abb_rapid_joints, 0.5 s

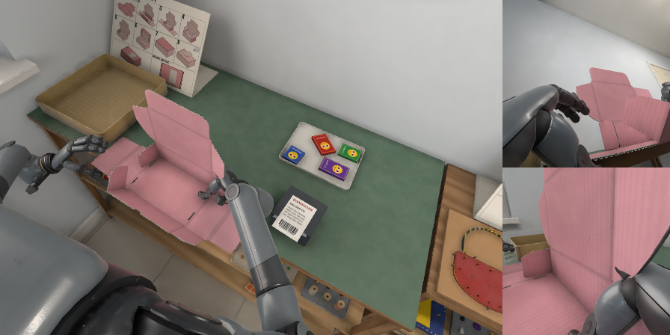R joints 11 31 -39 98 81 -31 -9, 494 12 26, -16 70 -70, 84 46 27, 62, tips 17 8 120, 27 86 125, 6 86 124, -16 86 121. L joints 2 21 32 54 121 -101 -89, 423 327 27, 35 -88 -31, -43 14 -89, 83, tips 17 3 124, 28 -96 125, 6 -96 125, -17 -96 121. Torso joints 738. Base. Camera 90 -268 773, 56 18 -81, 39 -92 7
T_ROB_R: MoveAbsJ [11.5,31.4,-38.8,97.6,80.7,-31.2,-8.9], vmax, fine, tool0;
T_ROB_R: g_MoveTo 61.6;
T_ROB_R: Set_thumb [16.8,7.9,120.3];
T_ROB_R: Set_index [27.1,85.8,124.6];
T_ROB_R: Set_middle [5.6,86.2,124.2];
T_ROB_R: Set_ring [-16.1,86.1,121.1];
T_ROB_L: MoveAbsJ [2.0,20.7,32.0,54.2,121.2,-101.4,-89.1], vmax, fine, tool0;
T_ROB_L: g_MoveTo 83.2;
T_ROB_L: Set_thumb [16.8,3.4,124.0];
T_ROB_L: Set_index [28.1,-96.5,124.9];
T_ROB_L: Set_middle [5.6,-96.3,124.6];
T_ROB_L: Set_ring [-17.0,-96.3,121.3];
Set_torso [738.1];
Set_base [0.0,0.0,0.0];

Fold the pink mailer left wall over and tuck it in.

T_ROB_R: MoveAbsJ [11.3,31.0,-38.9,96.0,82.1,-31.0,-11.9], vmax, fine, tool0;
T_ROB_R: g_MoveTo 72.2;
T_ROB_R: Set_thumb [4.3,-2.4,118.7];
T_ROB_R: Set_index [27.2,84.1,125.1];
T_ROB_R: Set_middle [5.6,86.4,124.3];
T_ROB_R: Set_ring [-15.9,86.3,121.1];
T_ROB_L: MoveAbsJ [-3.4,18.7,31.2,72.9,122.6,-90.8,-71.5], vmax, fine, tool0;
T_ROB_L: Set_thumb [16.9,2.5,124.0];
T_ROB_L: Set_index [27.8,-95.6,124.9];
T_ROB_L: Set_middle [5.6,-96.8,124.6];
T_ROB_L: Set_ring [-16.8,-96.5,121.3];
